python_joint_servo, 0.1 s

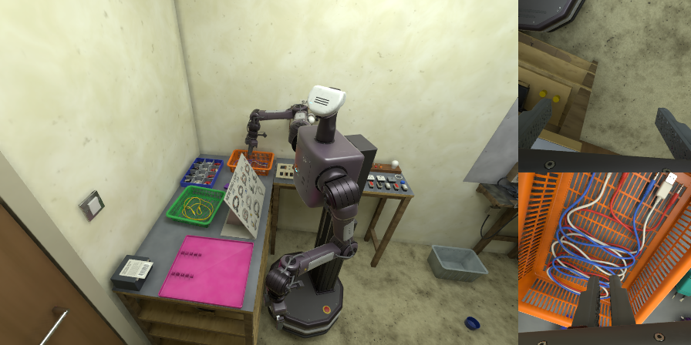R joints 93 114 -104 88 -70 1 55, 257 -658 932, 16 -3 -99, -17 98 -6, 10. L joints -17 1 20 119 25 -105 -43, 323 368 841, 0 0 -100, 0 100 0, 110. Torso joints 776. Base. Camera 469 775 1818, -16 -79 -59, -98 19 0
right.servo_j([1.628, 1.990, -1.807, 1.542, -1.226, 0.021, 0.952])
right.gripper.move(0.010)
left.servo_j([-0.296, 0.011, 0.342, 2.080, 0.440, -1.829, -0.753])
left.gripper.move(0.110)
torso.move(0.776)
base.move(0.000, 0.000, 0.000)

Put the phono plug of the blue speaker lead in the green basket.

right.servo_j([1.584, 2.078, -1.811, 1.522, -1.213, 0.030, 1.126])
left.servo_j([-0.295, 0.009, 0.342, 2.075, 0.441, -1.824, -0.754])
torso.move(0.778)
